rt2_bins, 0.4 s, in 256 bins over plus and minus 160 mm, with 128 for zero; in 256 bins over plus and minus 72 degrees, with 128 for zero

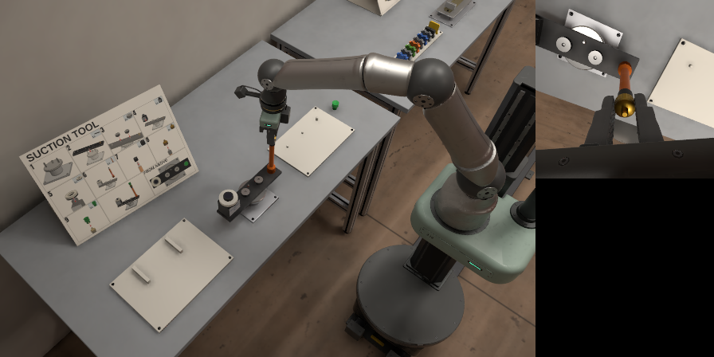R 281 -498 222, 0 0 -100, -88 -48 0, 20. Base. Camera 971 69 1249, -45 -38 -81, -66 75 1

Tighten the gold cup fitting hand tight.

0 128 128 128 128 128 180 180 128 128 128
